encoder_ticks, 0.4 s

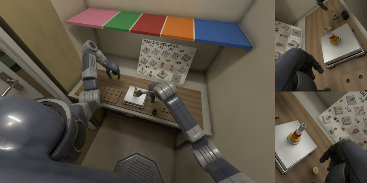R joints -7 38 -46 92 10 -84 28, 472 95 154, 1 0 -100, 88 47 1, 29, tips 15 16 125, 15 77 125, 6 43 74, -10 40 66, -21 39 59. L joints 34 54 -1 52 39 -112 -93, 528 385 155, 0 0 -100, -31 95 0, 20, tips 15 -22 124, 15 -72 125, 6 -43 74, -10 -40 66, -21 -39 60. Torso joints 656. Camera 103 31 689, 56 23 -80, 39 -92 0
1970,2477,1528,3091,2164,1092,2370,29,15,16,125,15,77,125,6,43,74,-10,40,66,-21,39,59,2438,2658,2042,2644,2496,771,994,20,15,-22,124,15,-72,125,6,-43,74,-10,-40,66,-21,-39,60,656

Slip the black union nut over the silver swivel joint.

2065,2338,1498,3147,2111,1155,2303,29,15,16,125,15,78,125,6,43,74,-10,41,65,-21,39,59,2438,2658,2042,2643,2495,771,993,20,15,-22,124,15,-71,125,6,-43,74,-10,-40,67,-21,-39,59,656
